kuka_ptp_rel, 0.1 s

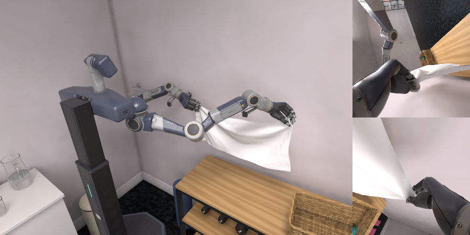R joints 69 86 -41 35 43 -53 -62, 496 -826 486, 0 -77 -64, 100 0 0, 0, tips 17 45 125, 24 57 127, 4 51 125, -12 47 122, -28 49 109. L joints -12 78 -58 57 102 -55 -114, 499 -295 453, 49 -71 -50, 82 57 0, 0, tips 16 -40 125, 22 -52 126, 3 -49 125, -12 -47 122, -28 -49 110. Torso joints 637. Camera -544 -1021 999, 68 60 -42, 63 -78 -8

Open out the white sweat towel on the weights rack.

; hold
